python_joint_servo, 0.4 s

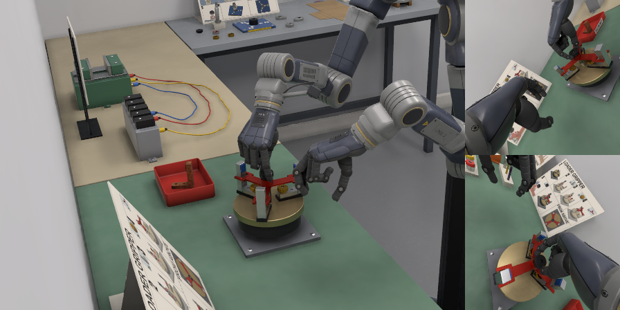R joints -18 37 -23 80 20 -77 -8, 495 112 1004, 0 0 -100, 64 77 0, 5, tips 0 32 124, 29 60 126, 7 44 70, -10 41 62, -22 40 56. L joints 82 11 -52 120 39 -85 -43, 430 297 1041, 25 6 -97, -89 42 -20, 46, tips 15 -16 125, 24 -77 125, 6 -77 125, -10 -40 66, -21 -39 59. Torso joints 704. Base. Camera 785 1346 1673, -15 -88 -44, -97 21 -8
right.servo_j([-0.306, 0.638, -0.397, 1.402, 0.342, -1.350, -0.134])
right.gripper.move(0.005)
right.move_thumb(0.000, 0.032, 0.124)
right.move_index(0.029, 0.060, 0.126)
right.move_middle(0.007, 0.044, 0.070)
right.move_ring(-0.010, 0.041, 0.062)
right.move_little(-0.022, 0.040, 0.056)
left.servo_j([1.424, 0.186, -0.910, 2.101, 0.685, -1.485, -0.747])
left.gripper.move(0.046)
left.move_thumb(0.015, -0.016, 0.125)
left.move_index(0.024, -0.077, 0.125)
left.move_middle(0.006, -0.077, 0.125)
left.move_ring(-0.010, -0.040, 0.066)
left.move_little(-0.021, -0.039, 0.059)
torso.move(0.704)
base.move(0.000, 0.000, 0.000)

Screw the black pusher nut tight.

right.servo_j([-0.305, 0.637, -0.397, 1.403, 0.340, -1.351, -0.133])
right.gripper.move(0.000)
right.move_thumb(0.015, 0.036, 0.123)
right.move_index(0.019, 0.056, 0.124)
right.move_middle(0.007, 0.044, 0.069)
left.servo_j([1.424, 0.185, -0.911, 2.102, 0.684, -1.485, -0.747])
left.gripper.move(0.047)
left.move_thumb(0.015, -0.017, 0.125)
left.move_index(0.023, -0.078, 0.126)
left.move_ring(-0.010, -0.041, 0.065)
